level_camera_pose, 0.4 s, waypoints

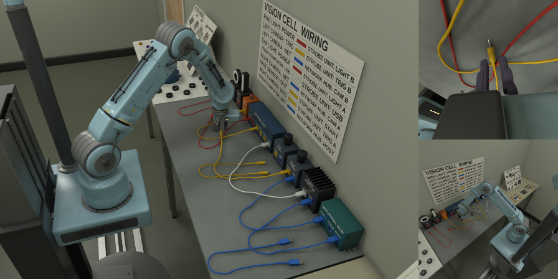R 33 823 1165, 0 98 17, 100 0 0, 18. Base. Camera 863, -1 61 80, 100 1 0
R508706541500598517600500500018 B500500500

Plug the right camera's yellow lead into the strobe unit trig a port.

R508709546500598521600500501018
